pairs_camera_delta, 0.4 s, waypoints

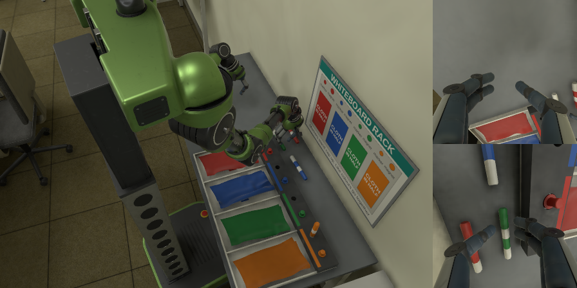R 318 -20 1500, -16 67 73, -94 13 -32, 30, tips 0 -24 146, 12 23 146, -12 23 146. L 97 -259 1586, 6 62 78, 97 14 -18, 35, tips 0 27 146, 12 -26 147, -12 -25 146. Base. Camera 1227, -6 -62 -78

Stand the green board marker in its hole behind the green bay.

R: position x=+0 y=+9 z=+9 grip=-6 thumb thumb_x=+0 thumb_y=+4 thumb_z=+0 index index_x=+0 index_y=-3 index_z=+0 middle middle_x=+0 middle_y=-3 middle_z=+0 | L: position x=+0 y=+0 z=+0 rotation rx=+0.0 ry=+0.0 rz=+0.0 grip=-1 thumb thumb_x=+0 thumb_y=+0 thumb_z=+0 index index_x=+0 index_y=+0 index_z=+0 middle middle_x=+0 middle_y=+0 middle_z=+0 | base forward=+0 left=+0 turn_left=+0.0
